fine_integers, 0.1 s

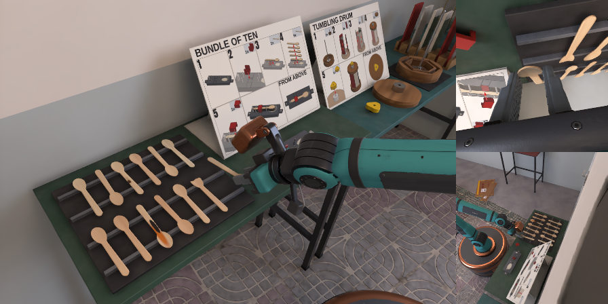R 501 212 61, 69 23 -68, -31 95 0, 27. Camera 42 538 618, 64 -39 -65, -49 -87 4
50064,21180,6096,-3640,22997,1587,2652

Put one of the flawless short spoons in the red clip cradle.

50506,19861,6512,-4593,23134,1946,2480
